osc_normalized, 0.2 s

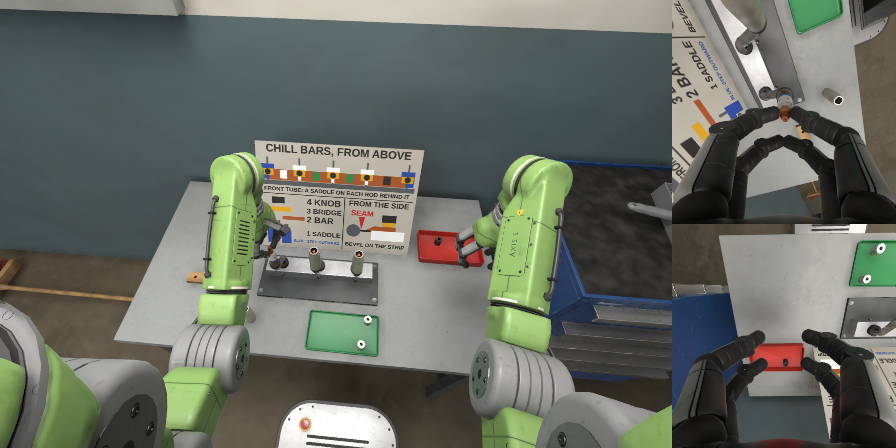R 473 -287 1024, 0 0 -100, -1 100 0, 40, tips 18 -28 147, 18 28 147, -18 28 146, -18 -28 146. L 485 220 981, 0 0 -100, -92 38 0, 9, tips 19 13 146, 18 -12 144, -18 -6 143, -18 6 143. Base. Head 5 55. Camera 105 6 1647, 57 5 -82, 9 -100 0

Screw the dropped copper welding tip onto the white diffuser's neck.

[0.000, 0.000, 0.000, 0.000, 0.000, 0.000, 0.36, 0.000, 0.000, 0.000, 0.000, 0.000, 0.000, 0.000, 0.000, 0.000, 0.000, 0.000, 0.000, 0.016, -0.007, 0.001, 0.003, 0.003, -0.234, 1.00, 0.000, 0.000, 0.000, 0.000, 0.000, 0.000, 0.000, 0.000, 0.000, 0.000, 0.000, 0.000, 0.000, 0.000, 0.000, 0.000, 0.000]
